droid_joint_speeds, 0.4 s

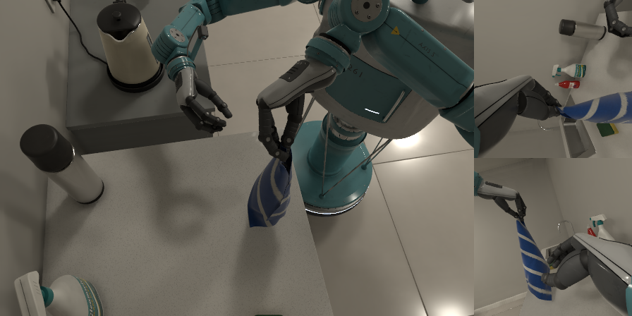R joints 36 58 -12 108 123 -45 10, 505 -208 1097, -7 93 -35, 92 19 34, 22, tips 15 28 124, 21 65 125, 4 65 125. L joints 126 -1 -74 75 53 -93 19, 577 -39 1259, 52 44 -74, -76 63 -16, 0, tips 12 -46 124, 22 -50 126, 4 -50 125. Torso joints 254. Camera 829 36 1749, -37 -23 -90, -58 82 3

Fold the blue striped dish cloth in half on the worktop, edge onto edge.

[-0.01, -0.01, 0.00, -0.01, 0.00, 0.00, -0.01, 0.77, 0.000, 0.000, 0.000, 0.000, 0.000, 0.000, 0.000, 0.000, 0.000, 0.25, -0.01, -0.42, 0.00, 0.29, 0.24, -0.49, 1.00, 0.000, 0.000, 0.000, 0.000, 0.000, 0.000, 0.000, 0.000, 0.000, 0.004]
